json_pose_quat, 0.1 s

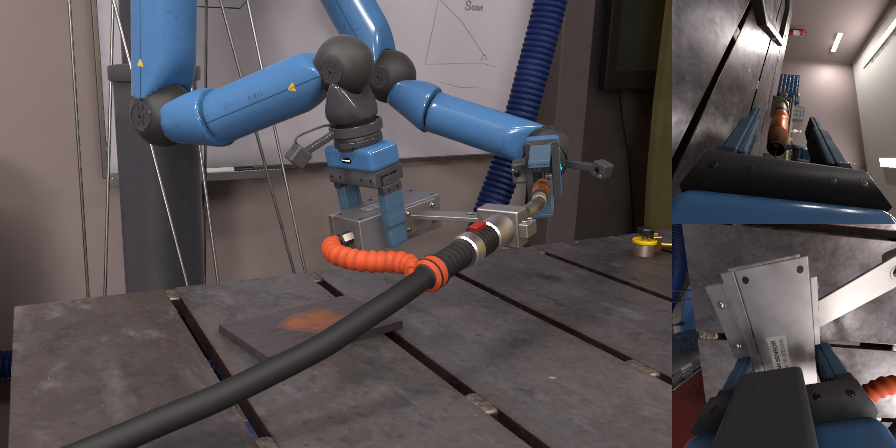R 382 -223 110, 15 17 -97, 86 -50 5, 71. L 579 -81 161, 6 -99 -13, -11 -14 98, 64. Camera 665 -1094 333, -36 91 -23, 93 37 1
{"right": {"position": [0.382, -0.223, 0.110], "rotation": [0.036, -0.861, -0.496, -0.109], "gripper": 0.071}, "left": {"position": [0.579, -0.081, 0.161], "rotation": [0.656, 0.752, -0.022, 0.062], "gripper": 0.064}}

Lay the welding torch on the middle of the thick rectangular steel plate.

{"right": {"position": [0.382, -0.223, 0.116], "rotation": [0.021, -0.856, -0.502, -0.123], "gripper": 0.060}, "left": {"position": [0.579, -0.079, 0.156], "rotation": [0.665, 0.744, -0.025, 0.060], "gripper": 0.024}}
